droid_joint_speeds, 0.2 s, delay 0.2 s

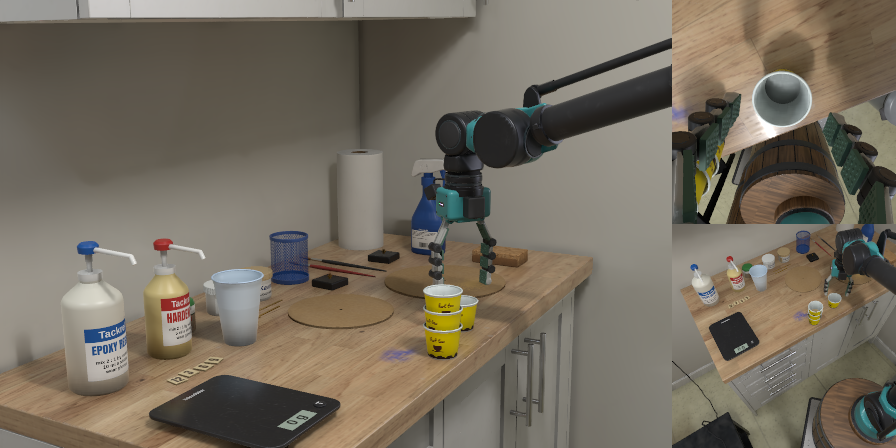R joints -27 5 109 0 90 19, 668 200 91, 0 1 -100, 14 -99 -1, 81. Camera -757 766 525, 95 -23 -21, -24 -97 -2

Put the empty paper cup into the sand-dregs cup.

[-0.01, 0.07, 0.18, 0.00, 0.00, 0.01, 0.31]
